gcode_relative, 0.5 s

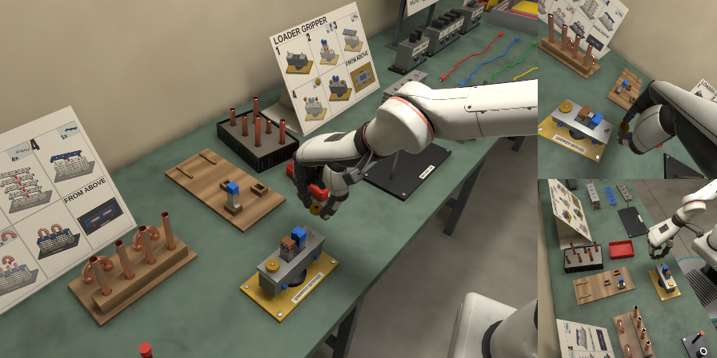R 504 -57 142, 0 0 -100, 96 -28 0, 10, tips 22 44 176, 22 86 178, 10 64 89, -15 61 80, -31 59 72. Base. Camera 314 508 724, 35 -67 -66, -88 -47 1

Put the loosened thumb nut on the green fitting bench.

G91 G1 X11.2 Y-47.8 Z-68.5 A-0.1 B-0.1 C-9.5 S0.0
